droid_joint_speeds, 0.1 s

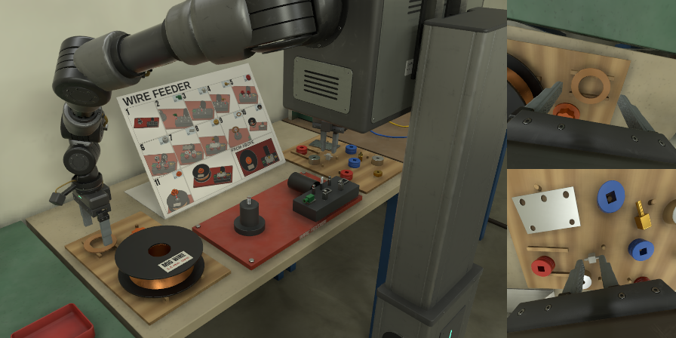R joints 61 46 -102 71 -52 -8 7, 483 -434 50, 0 0 -100, -96 -29 0, 28. L joints 72 26 -128 53 -44 11 -145, 573 373 58, 0 0 -100, 100 -3 0, 102. Torso joints 939. Base. Camera -414 755 731, 65 -61 -46, -69 -73 -1

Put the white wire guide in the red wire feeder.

[-0.06, -0.05, 0.00, -0.08, 0.06, 0.00, 0.01, 0.75, 0.00, 0.00, 0.00, 0.00, 0.00, 0.00, 0.00, 0.07, 0.000, 0.000, 0.000, 0.00]
